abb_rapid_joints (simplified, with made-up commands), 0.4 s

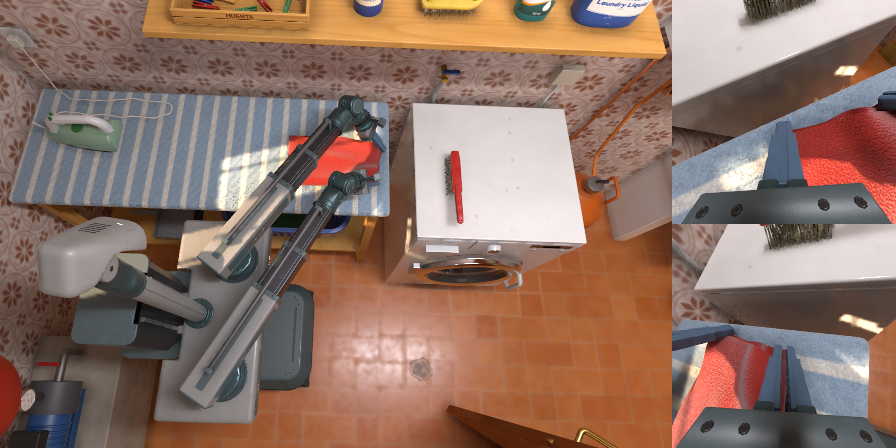R joints -60 125 130 -20 -52 -115, 506 493 37, 54 39 -74, 15 -91 -37, 6. L joints 56 110 109 35 -81 102, 532 635 20, 55 -20 -81, -34 -94 0, 0. Torso joints 565. Camera 348 -144 1400, 1 33 -95, 100 3 2
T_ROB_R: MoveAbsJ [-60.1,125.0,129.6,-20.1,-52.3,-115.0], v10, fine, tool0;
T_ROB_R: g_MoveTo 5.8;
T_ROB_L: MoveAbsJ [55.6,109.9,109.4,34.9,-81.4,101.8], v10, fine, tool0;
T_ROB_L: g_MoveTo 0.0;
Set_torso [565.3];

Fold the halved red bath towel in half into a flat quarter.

T_ROB_R: MoveAbsJ [-60.1,124.3,128.8,-20.1,-52.4,-115.1], v10, fine, tool0;
T_ROB_R: g_MoveTo 5.2;
T_ROB_L: MoveAbsJ [55.2,110.4,109.9,33.9,-81.5,102.2], v10, fine, tool0;
